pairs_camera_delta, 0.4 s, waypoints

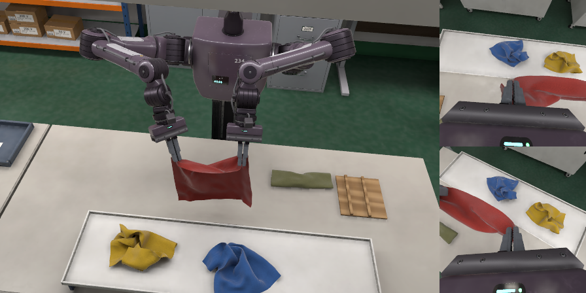R -139 34 1323, 24 92 30, -86 35 -37, 3. L 71 49 1317, -7 97 24, -100 -7 3, 3. Base. Camera 2130, 3 -69 -72

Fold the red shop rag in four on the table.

R: position x=+0 y=+1 z=+2 rotation rx=+0.1 ry=-0.2 rz=+0.2 grip=+2 | L: position x=+0 y=+1 z=+2 grip=+1 | base forward=+0 left=+0 turn_left=+0.0
